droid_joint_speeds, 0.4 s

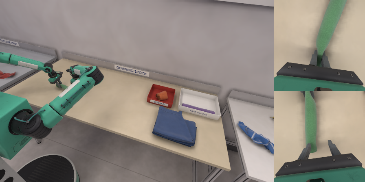R joints 111 23 -121 90 -68 56 -31, 649 -59 68, 11 20 -97, 99 -2 10, 61. L joints 111 30 -126 95 -72 49 -38, 650 129 27, 15 -21 -97, -99 3 -16, 14. Torso joints 531. Base. Camera -243 -822 901, 76 17 -62, 27 -96 7

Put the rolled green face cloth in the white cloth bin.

[0.00, 0.00, 0.00, 0.02, -0.01, -0.01, 0.02, 0.45, 0.00, 0.00, 0.00, 0.00, 0.00, 0.00, 0.00, 0.92, 0.000, 0.000, 0.000, 0.000]
